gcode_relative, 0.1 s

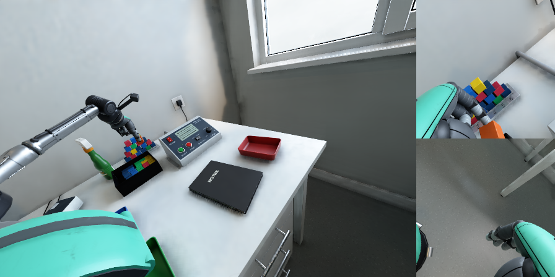R 168 -340 517, -33 0 -94, 94 0 -33, 96, tips 15 -12 123, 21 106 124, 4 106 125, -13 107 122, -28 104 102. L 348 756 890, 12 4 -99, -23 -97 -6, 11, tips 15 -28 124, 16 -64 125, 6 -45 62, -10 -43 56, -22 -42 51. Base. Head 48 15. Camera 234 69 1115, 50 72 -48, 69 -67 -28

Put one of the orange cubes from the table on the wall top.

T2 G91 G1 X0.9 Y16.5 Z3.7 A0.1 B0.1 C2.2 S0.0
